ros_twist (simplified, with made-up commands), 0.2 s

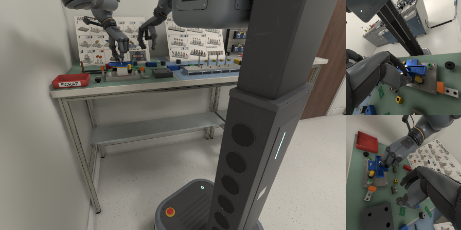R 508 -27 988, 0 0 -100, 88 47 0, 36, tips 17 20 124, 26 73 125, 6 73 125, -13 40 66. L 554 105 943, -1 0 -100, 95 31 -1, 2, tips 28 -35 123, 25 -62 125, 6 -45 63, -14 -43 57. Base. Camera -277 454 1104, 68 -56 -48, -63 -78 1

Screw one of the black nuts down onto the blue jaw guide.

right_twist: {linear: {x: 0.000, y: 0.000, z: 0.000}, angular: {x: 0.00, y: 0.00, z: 0.00}}
right_gripper: {position: 0.037}
right_thumb: {thumb_x: 0.000, thumb_y: 0.000, thumb_z: 0.000}
right_index: {index_x: 0.000, index_y: 0.000, index_z: 0.000}
right_middle: {middle_x: 0.000, middle_y: 0.000, middle_z: 0.000}
right_ring: {ring_x: 0.000, ring_y: 0.000, ring_z: 0.000}
left_twist: {linear: {x: 0.000, y: 0.000, z: 0.000}, angular: {x: 0.00, y: 0.00, z: 0.00}}
left_gripper: {position: 0.003}
left_thumb: {thumb_x: 0.005, thumb_y: 0.023, thumb_z: 0.006}
left_index: {index_x: 0.000, index_y: -0.029, index_z: 0.007}
left_middle: {middle_x: 0.000, middle_y: 0.000, middle_z: 0.000}
left_ring: {ring_x: 0.000, ring_y: 0.000, ring_z: 0.000}
cmd_vel: {linear: {x: 0.000, y: 0.000}, angular: {z: 0.00}}
